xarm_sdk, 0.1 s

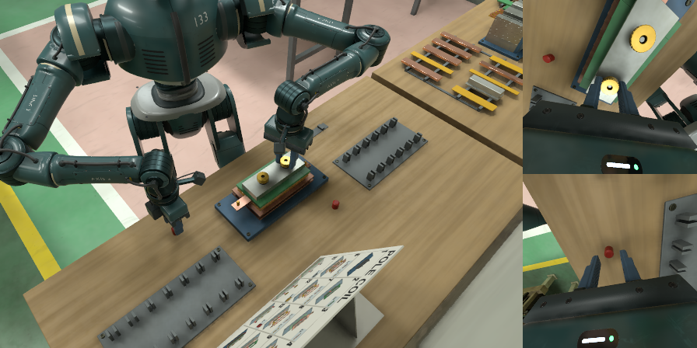R 418 -135 45, 0 0 -100, 94 33 0, 36. L 382 181 111, 0 0 -100, -80 -61 0, 29. Base. Camera 968 -132 868, -58 24 -78, 37 93 1
right.set_servo_cartesian([418.0, -134.9, 45.0, 179.9, 0.3, 109.4])
right.set_gripper_position(277)
left.set_servo_cartesian([381.6, 181.3, 111.2, 179.9, -0.2, -52.7])
left.set_gripper_position(222)
base.move(0.0, 0.0, 0.0)

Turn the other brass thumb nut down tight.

right.set_servo_cartesian([417.9, -134.8, 45.1, 179.9, 0.3, 109.5])
left.set_servo_cartesian([381.7, 182.3, 111.2, 180.0, 0.0, -81.2])
left.set_gripper_position(161)
base.move(0.0, 0.1, 0.0)
